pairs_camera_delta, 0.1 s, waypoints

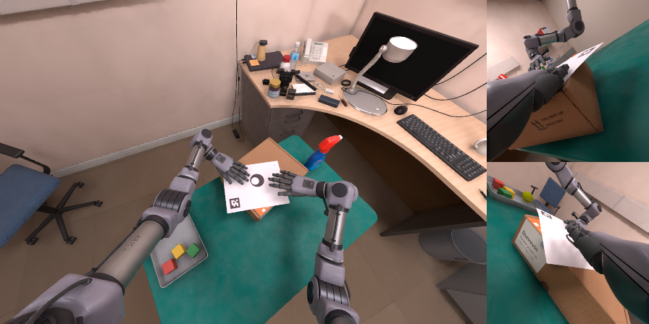R 199 137 720, -29 35 89, -88 -47 -10, 30, tips 56 104 74, 30 143 97, 5 154 102, -20 144 97, -44 122 85. L -64 78 808, 34 64 69, -77 -23 59, 30, tips 56 -104 74, 30 -144 96, 5 -154 101, -20 -145 97, -44 -122 85. Base. Camera 797, 0 -48 -88

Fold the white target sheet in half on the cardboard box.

R: position x=-28 y=-3 z=+14 rotation rx=-0.3 ry=+0.1 rz=+0.3 grip=-1 thumb thumb_x=+0 thumb_y=+0 thumb_z=+0 index index_x=+0 index_y=+0 index_z=-1 middle middle_x=+0 middle_y=+0 middle_z=+1 ring ring_x=+0 ring_y=+1 ring_z=-1 | L: position x=-1 y=+1 z=+1 rotation rx=+0.3 ry=-0.6 rz=+0.4 grip=-3 thumb thumb_x=+0 thumb_y=+0 thumb_z=+0 index index_x=+0 index_y=+1 index_z=+1 middle middle_x=+0 middle_y=+4 middle_z=+5 ring ring_x=+0 ring_y=+2 ring_z=+2 | base forward=+0 left=+0 turn_left=+0.0
